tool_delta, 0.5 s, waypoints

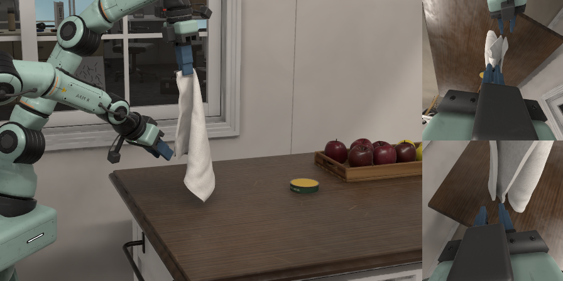R -123 469 1694, 48 64 60, 78 0 -63, 28. L -62 253 1700, 13 99 0, -51 7 86, 5. Camera 617, 0 25 97, 100 -1 0

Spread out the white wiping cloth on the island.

R523494535500500500498 L500500500500500500495
